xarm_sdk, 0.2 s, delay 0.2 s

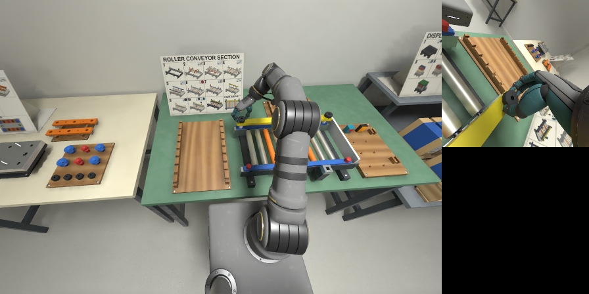R 523 21 939, 0 0 -100, -21 98 0, 27, tips 13 19 104, 21 59 105, 5 58 105. Base. Camera 11 153 1466, 57 -4 -82, -7 -100 0
arm.set_servo_cartesian([522.7, 20.6, 939.1, 179.9, 0.1, -167.9])
arm.set_gripper_position(280)
arm.move_thumb(12.6, 19.3, 104.4)
arm.move_index(20.7, 58.9, 105.0)
arm.move_middle(5.3, 58.1, 105.1)
base.move(0.0, 0.0, 0.0)

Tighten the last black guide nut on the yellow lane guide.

arm.set_servo_cartesian([521.4, 21.1, 938.8, 180.1, 0.0, -227.7])
arm.set_gripper_position(124)
arm.move_thumb(14.1, 35.5, 100.4)
arm.move_index(19.1, 50.3, 103.2)
arm.move_middle(5.0, 50.0, 102.4)
base.move(0.0, 0.1, 0.0)
